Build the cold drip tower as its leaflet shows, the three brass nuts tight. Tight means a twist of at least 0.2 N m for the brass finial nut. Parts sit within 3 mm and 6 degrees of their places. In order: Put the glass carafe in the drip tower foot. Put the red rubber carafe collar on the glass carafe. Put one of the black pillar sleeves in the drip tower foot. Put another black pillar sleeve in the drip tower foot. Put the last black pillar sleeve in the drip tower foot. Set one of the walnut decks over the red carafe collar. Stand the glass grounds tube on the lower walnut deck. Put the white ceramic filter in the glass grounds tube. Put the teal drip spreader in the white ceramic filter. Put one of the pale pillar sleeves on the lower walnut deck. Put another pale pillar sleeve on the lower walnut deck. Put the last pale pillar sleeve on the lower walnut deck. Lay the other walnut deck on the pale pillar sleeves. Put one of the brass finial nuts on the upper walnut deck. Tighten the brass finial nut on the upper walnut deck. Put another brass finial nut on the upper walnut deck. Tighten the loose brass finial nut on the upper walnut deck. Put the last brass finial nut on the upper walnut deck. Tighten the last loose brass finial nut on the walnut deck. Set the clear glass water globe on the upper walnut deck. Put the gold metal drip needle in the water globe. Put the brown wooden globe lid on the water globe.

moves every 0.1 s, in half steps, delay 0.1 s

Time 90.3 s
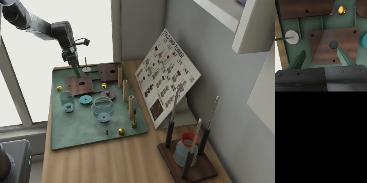C539 R430669496517598505526500404085e396549429

hold
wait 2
R501498497
R502498495
hold
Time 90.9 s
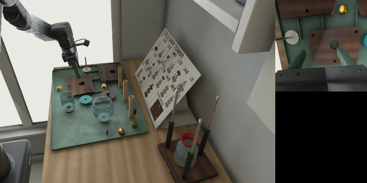C539 R430669496517598505526500404085e396549429

hold
hold
R504510505498500501500
R508522507499500503500
R507528506
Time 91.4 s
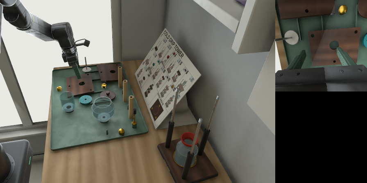C539 R431670496517598505526500404085e397550430

R505524502
R502514499
R501504497
hold
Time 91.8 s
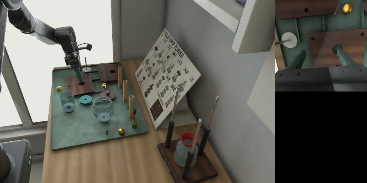C539 R432675497516599505526500404085e398553432

hold
hold
R499502498
R499506498
R502510499
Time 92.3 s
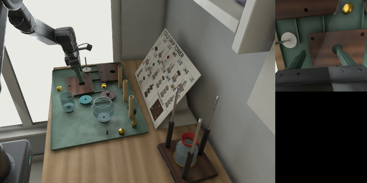C539 R432676497516599505526500404085e398553433

R502510499
R502508499
R501508497
R501508497
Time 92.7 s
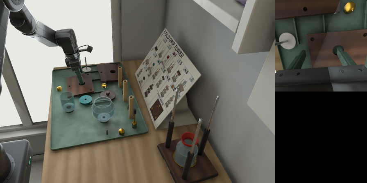C539 R432678497516599505526500404085e398555434

R502508499
R500504500
R499502498
hold
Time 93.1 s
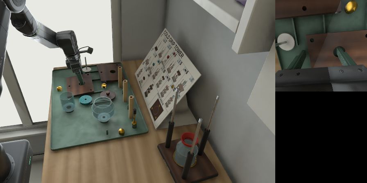C539 R432680497516599505526500404085e398556435

hold
R499498498500500500460
R499498498500500500460
R499498498500500500460
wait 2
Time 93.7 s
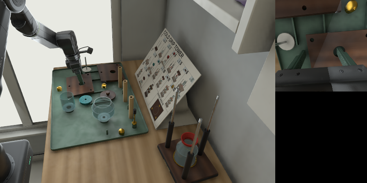C539 R432680497516599504526500404078e398556435

R501498497500500500460
R501498497500500500490
R499498498500500500490
R499498498500500500490
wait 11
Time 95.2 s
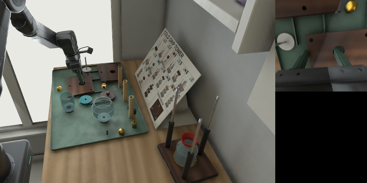C539 R432680497516599504526500404069e398556435

hold
hold
hold
hold
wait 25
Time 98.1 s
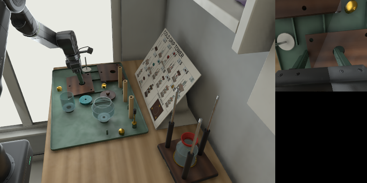C539 R432680497516599504526500404069e398556435

hold
hold
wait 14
R499484498
R501466497
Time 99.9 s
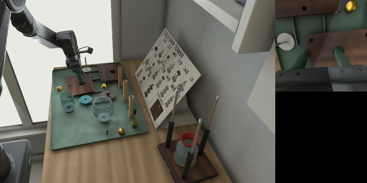C539 R432680497516599504526500404069e398556435

R503440492500502500500
R509420485502506499500
R520408467503514501500
R533404447503522503500
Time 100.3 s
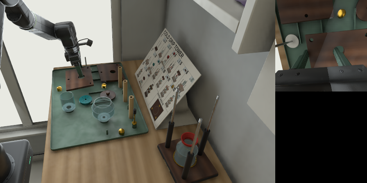C539 R434666495516599505523501403069e398549429

R543406432506534504500
R548410423508546503500
R550418417511556504500
R550426413511562504500
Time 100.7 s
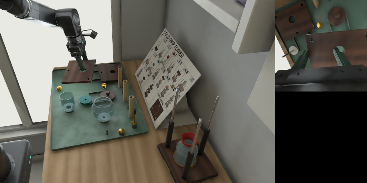C539 R445644478515599507489509401069e402532407

R553436409511564504500
R554446407511566506500
R559454403511570506500
R560456400510572507500
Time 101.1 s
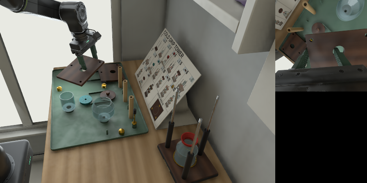C539 R457633458515599509442516420069e403524390

R559460398510572507500
R560464395511572506500
R561470395511574506500
R561472395511574506500
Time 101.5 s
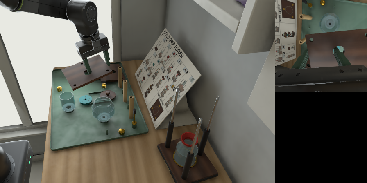C539 R470625436515598509408517464069e404519376

R558472396511574504500
R556472397511574504500
R556472397511572504500
R559472398511572504500
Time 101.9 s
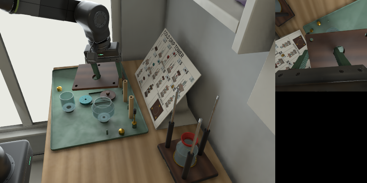C539 R483619414516598510403514519069e403517366

R560472397510572502500
R562472396510570502500
R564470396512568501500
R567468396512564501500
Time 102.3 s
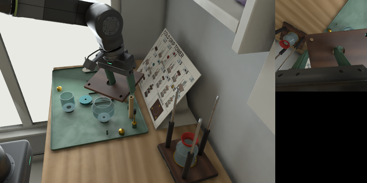C539 R494614394519598509422509562069e404517362

R567464396509558500500
R567462396509552500500
R569464397508542498500
R571468401506532499500
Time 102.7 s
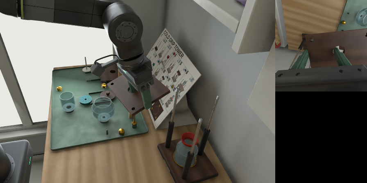C539 R509607372522597508454503589069e408517358

R563476418503520501500
R554484440502512499500
R538490463
R523494478
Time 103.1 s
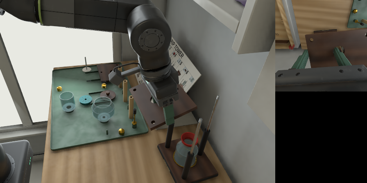C539 R523602355523597508467500595069e419520355

R509498491
R501498497
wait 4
R496498502
R495498504
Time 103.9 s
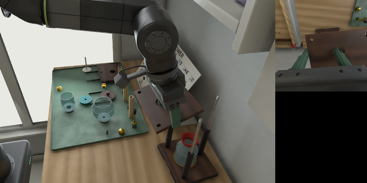C539 R524602354523597508467500594069e421521355

hold
hold
hold
R506500504499500503500
R519504509499500507500
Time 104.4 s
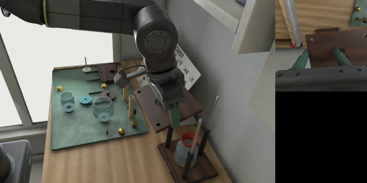C539 R524602354523597508467500594069e421521355

R530508513498502510500
R535508513498502510500
R537506514498500510500
R540506515497500512500
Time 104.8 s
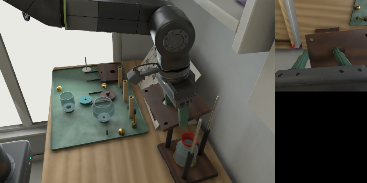C539 R530604356517598506468500595069e430524357

R543504517497502512500
R546504518497502512500
R547502516495500513500
R546500514495500513500
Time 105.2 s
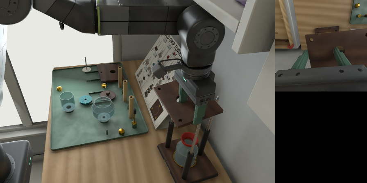C539 R540605360507600503469499595069e443532360

R542500514497500512500
R535500515496500511500
R530500513498500510500
R522498510499500507500
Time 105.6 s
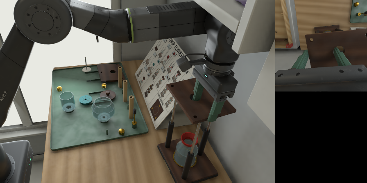C539 R549606363497600499469500595069e458543363

R511498504
hold
R498498501500500500500
hold
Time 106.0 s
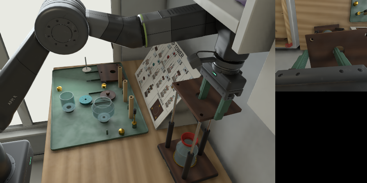C539 R553606364494600499469499595069e463548365

hold
hold
R496498500
R496500500
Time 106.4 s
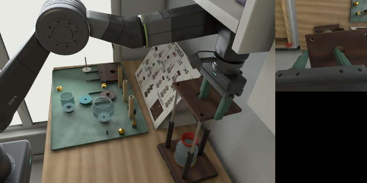C539 R553606364494600498469500595069e463549365

R497502499
R498504501
hold
R496502502
